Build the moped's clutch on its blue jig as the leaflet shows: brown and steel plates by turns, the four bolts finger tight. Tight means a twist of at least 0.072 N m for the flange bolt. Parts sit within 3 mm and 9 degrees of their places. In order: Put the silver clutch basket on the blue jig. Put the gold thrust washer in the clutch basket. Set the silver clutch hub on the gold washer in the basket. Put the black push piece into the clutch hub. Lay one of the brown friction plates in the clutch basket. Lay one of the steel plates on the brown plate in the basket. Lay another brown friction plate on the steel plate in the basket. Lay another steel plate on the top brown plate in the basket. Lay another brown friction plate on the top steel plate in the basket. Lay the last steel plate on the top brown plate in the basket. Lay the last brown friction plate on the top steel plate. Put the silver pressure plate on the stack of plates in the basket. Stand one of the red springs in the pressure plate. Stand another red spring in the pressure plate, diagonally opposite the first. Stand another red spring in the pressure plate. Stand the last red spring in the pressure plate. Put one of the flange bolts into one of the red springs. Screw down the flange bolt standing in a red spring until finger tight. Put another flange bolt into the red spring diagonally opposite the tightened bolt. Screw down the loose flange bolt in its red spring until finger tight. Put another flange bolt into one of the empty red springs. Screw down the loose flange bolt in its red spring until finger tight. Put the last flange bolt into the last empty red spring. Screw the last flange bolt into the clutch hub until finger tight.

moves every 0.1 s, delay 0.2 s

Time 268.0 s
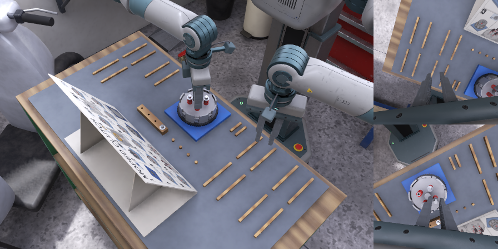C554 R506703418500600500533500405020e452639483 L550691376500600500405500531024e630635348

R500499501499426500500
R500499501499426500500
R500499502500426500500
R501499501500425500500
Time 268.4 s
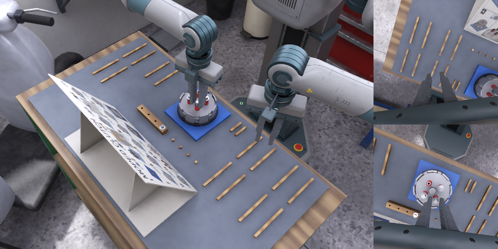C554 R506703418500600500592500460020e452636483 L550691376500600500405500531024e630635348

R501499501500425500500
R500499501500425500500
R500499501500426500500
R500499502500426500500
